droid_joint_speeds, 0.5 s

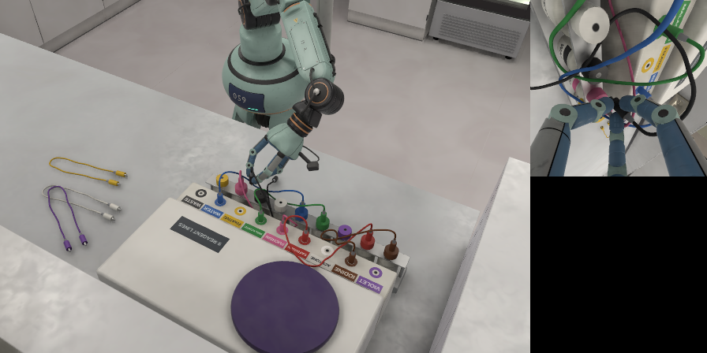R joints -45 44 70 -56 64 105, 577 340 154, 59 -39 -71, 60 -38 70, 11, tips 0 -15 147, 12 3 148, -12 4 148. Torso joints 298. Base. Camera 1342 798 1027, -62 -35 -70, -50 87 1

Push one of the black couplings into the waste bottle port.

[-0.02, 0.08, -0.04, -0.01, -0.01, 0.04, 1.00, 0.000, 0.000, 0.000, 0.000, 0.000, 0.000, 0.000, 0.000, 0.000, 0.000, 0.000, 0.000, 0.000]
